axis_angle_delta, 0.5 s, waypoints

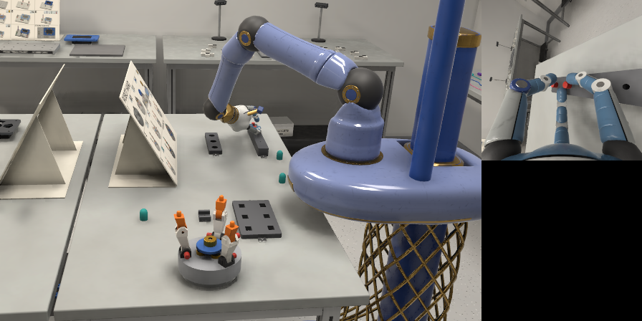R 223 -550 868, -64 -64 -44, 31 31 -90, 19, tips 0 -18 147, 16 8 146, -15 9 147. Base. Camera 559 1310 1526, -14 -91 -39, -99 14 4

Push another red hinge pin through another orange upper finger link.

position: 0.0 0.0 -0.5; gripper: 0.9; thumb: 0.0 0.5 0.0; index: -0.6 -0.2 0.1; middle: 0.3 -0.2 0.0
